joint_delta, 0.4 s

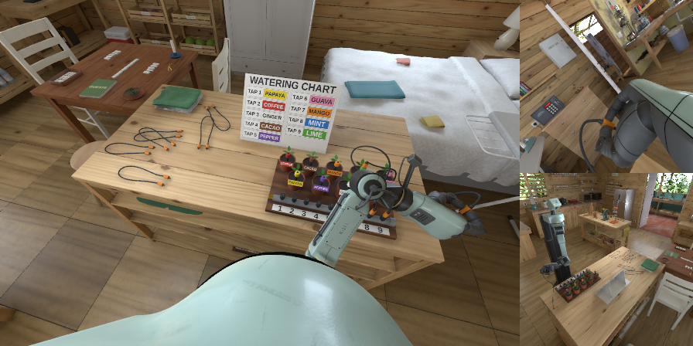R joints 24 15 119 -70 -86 125, 469 -429 1073, 50 -83 -25, -86 -51 0, 1, tips 23 41 128, 24 69 130, 8 54 75, -13 52 67. Torso joints 575. Base. Camera 102 18 1548, 59 15 -79, 25 -97 0

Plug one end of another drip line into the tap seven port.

R468414511460511592499t501505498i501495498m500500500r500500500 B500500500
